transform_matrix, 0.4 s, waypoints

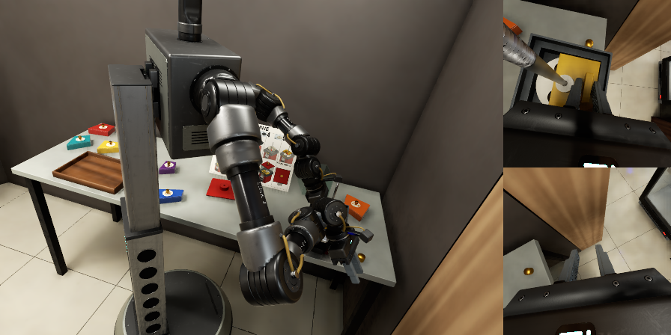R 404 -511 191, 34 -52 -78, -84 -55 0, 32. L 515 -249 160, 40 -40 -82, -71 -70 0, 20. Base. Camera -173 -840 841, 42 74 -52, 90 -42 13
right matrix: 0.428 -0.838 0.339 0.404 -0.656 -0.546 -0.521 -0.511 0.621 0.001 -0.784 0.191; gripper: 0.032
left matrix: 0.576 -0.712 0.402 0.515 -0.586 -0.702 -0.403 -0.249 0.569 -0.003 -0.822 0.160; gripper: 0.020
base: 0.000 0.000 0.000

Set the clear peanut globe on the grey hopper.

right matrix: 0.428 -0.838 0.339 0.404 -0.656 -0.546 -0.521 -0.511 0.622 0.001 -0.783 0.191
left matrix: 0.576 -0.712 0.403 0.497 -0.586 -0.702 -0.404 -0.229 0.570 -0.004 -0.822 0.197
